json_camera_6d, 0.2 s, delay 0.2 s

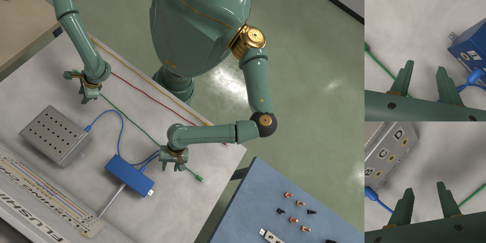R -424 -105 967, -57 40 72, -32 -91 26, 38. L -52 194 949, -20 69 69, -98 -10 -18, 38. Base. Camera 1921, 20 -31 -93
{"right": {"position": [-0.424, -0.105, 0.967], "rotation": [-0.757, 0.087, -0.648, -0.322, -0.912, 0.255], "gripper": 0.038}, "left": {"position": [-0.052, 0.194, 0.949], "rotation": [0.056, 0.715, -0.697, -0.979, -0.099, -0.181], "gripper": 0.038}, "base": [0.000, 0.000, 0.000]}

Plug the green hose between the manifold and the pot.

{"right": {"position": [-0.456, -0.186, 0.999], "rotation": [-0.804, -0.266, -0.532, 0.084, -0.936, 0.341], "gripper": 0.038}, "left": {"position": [0.026, 0.214, 0.972], "rotation": [0.378, 0.689, -0.618, -0.925, 0.253, -0.284], "gripper": 0.038}, "base": [0.000, 0.000, 0.000]}
